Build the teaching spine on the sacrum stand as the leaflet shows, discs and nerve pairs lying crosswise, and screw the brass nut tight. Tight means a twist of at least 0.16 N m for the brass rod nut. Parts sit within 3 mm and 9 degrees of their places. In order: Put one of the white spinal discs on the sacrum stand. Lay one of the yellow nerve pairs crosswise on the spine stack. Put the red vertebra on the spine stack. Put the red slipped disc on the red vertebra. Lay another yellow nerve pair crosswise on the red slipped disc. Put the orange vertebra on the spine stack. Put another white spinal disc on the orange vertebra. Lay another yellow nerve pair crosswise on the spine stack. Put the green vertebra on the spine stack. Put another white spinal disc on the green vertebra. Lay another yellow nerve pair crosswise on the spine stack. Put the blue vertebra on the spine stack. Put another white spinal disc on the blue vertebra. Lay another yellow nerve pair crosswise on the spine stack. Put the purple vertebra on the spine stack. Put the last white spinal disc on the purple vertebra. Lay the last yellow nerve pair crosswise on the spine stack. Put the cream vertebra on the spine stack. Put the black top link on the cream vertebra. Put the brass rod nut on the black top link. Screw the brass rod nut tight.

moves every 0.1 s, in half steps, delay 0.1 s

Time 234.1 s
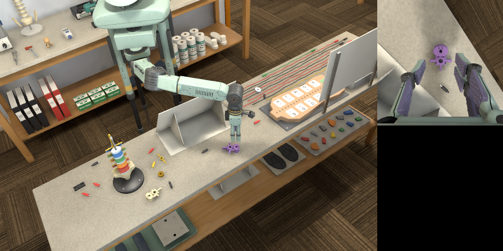C545 R524795516500600500487500401054e438723542

R498558500
R498536500500500500500
R500514500
hold
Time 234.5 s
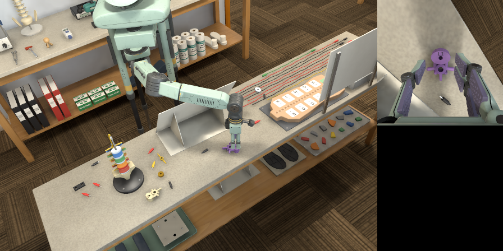C545 R523804516500600500487500401054e438727541

R500500500
hold
R500502500
R500514500
R500526500
R500536500
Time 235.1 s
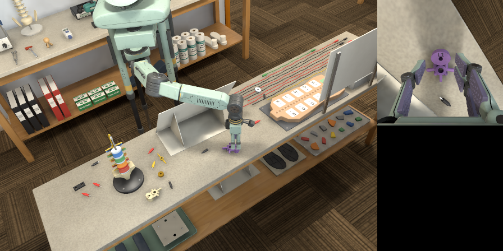C545 R524806516500600500487500401054e438729540

R502538500
R502530500
R500518500
hold
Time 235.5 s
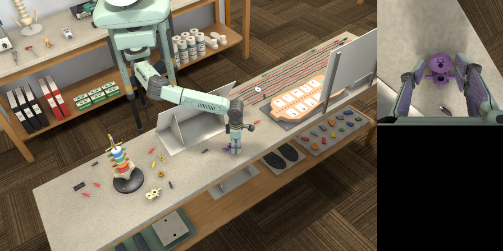C545 R524813516500600501487501401054e439732540

hold
R500500500
R500500500500498500484
hold
hold
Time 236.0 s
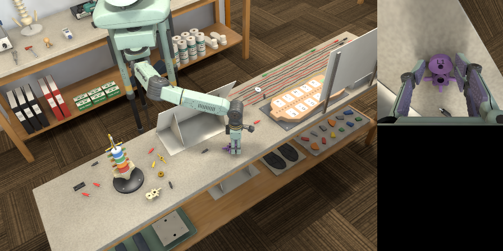C545 R524813516500600500488500401053e439732540

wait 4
R500500500500500500496
hold
hold
hold
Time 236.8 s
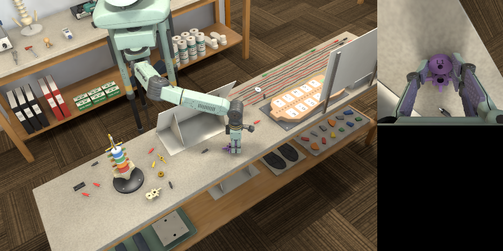C545 R524813516500600500488500401040e439732540

hold
R500482500
R496462499500502500500
R476436493500506500500
R452422485500510500500
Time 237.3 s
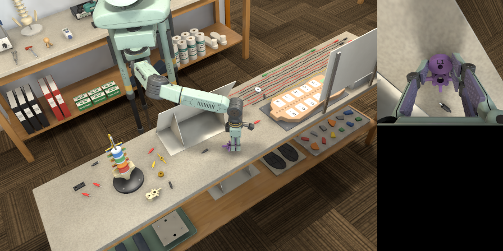C545 R522805515500600500486500401040e436728540

R431428479502514500500
R416440476502518502500e418474486
R407444472500520502500e406498480
R407446474500518502500e409510482
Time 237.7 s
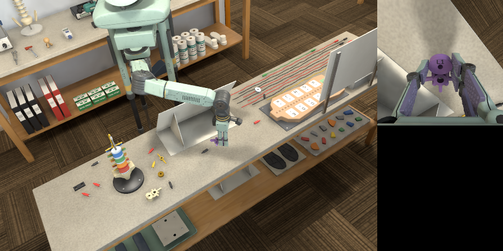C545 R504791511501600500474500404040e418721537

R407446472502520502500e413502491
R407444472502520502500e416502497
R405444472500520502500e419494504
R407446472500520502500
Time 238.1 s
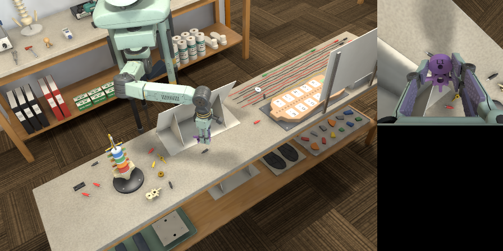C545 R484779505501600500460500408040e399721537

R407446472502520502500e429490512
R407444474502520500500e431498512
R407446474500520500500e432492518
R407446472500518502500
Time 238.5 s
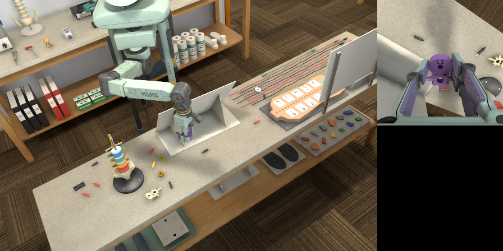C545 R464767499501600500447501415040e384718540

R405444472500518502500
R409446473500520502500
R407444472500520500500
R409444473500520500500
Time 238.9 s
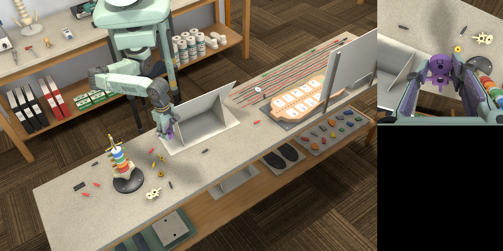C545 R443755494501600500435501424040e372714546

R409446473500520502500
R409446475500518502500
R407446474500518502500
R407446474500520500500
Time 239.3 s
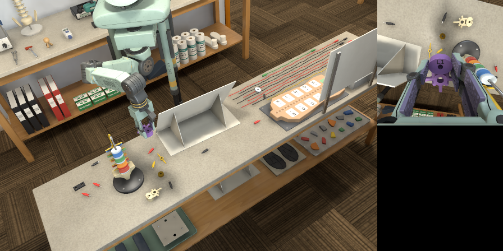C545 R423743488501600500425501434040e365709552

R407446472500520500500
R409446473500518502500
R411458475500516502500
R411472475500512502500
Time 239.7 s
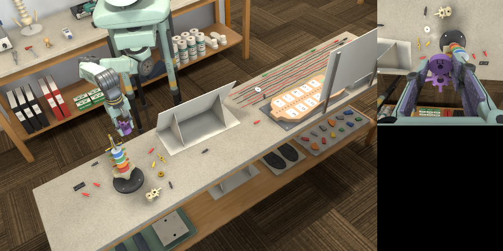C545 R404732483501600501416501445040e363706556

R426492478500508502500
R448508484
R476514493498500500500
R493512497
